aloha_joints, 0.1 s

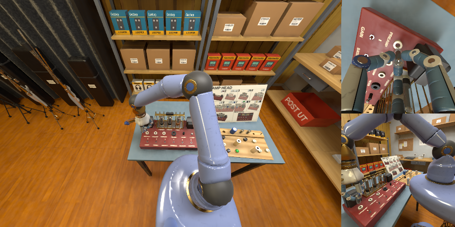R joints -10 44 45 101 -39 52 77, 407 320 130, -1 0 -100, 100 -9 -1, 14, tips 0 -15 146, 13 7 146, -14 8 146. Torso joints 595. Base. Head 0 52. Camera 15 152 792, 61 0 -79, 0 -100 0
[-0.171, 0.766, 0.792, 1.767, -0.674, 0.911, 1.350, 0.10, 0.000, -0.015, 0.146, 0.013, 0.007, 0.146, -0.014, 0.008, 0.146, 0.595, 0.000, 0.000, 0.000, 0.001, 0.909]

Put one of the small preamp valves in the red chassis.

[-0.169, 0.768, 0.786, 1.779, -0.682, 0.889, 1.355, 0.00, 0.000, 0.000, 0.138, -0.008, -0.004, 0.133, 0.008, -0.003, 0.133, 0.595, 0.000, 0.000, 0.000, 0.001, 0.909]
